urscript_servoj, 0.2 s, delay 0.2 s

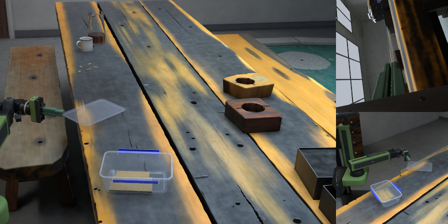R joints -32 65 90 106 0, 616 61 39, 27 -96 1, 0 -1 -100, 2. Torso joints 288. Camera -810 -1292 969, 79 44 -43, 51 -86 4
servoj([-0.5543, 0.065, 1.5645, 1.8517, -0.0009])
rq_move(250)
set_torso([0.288])

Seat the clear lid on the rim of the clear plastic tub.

servoj([-0.5544, 0.066, 1.5696, 1.8516, 0.0016])
rq_move(255)
set_torso([0.327])
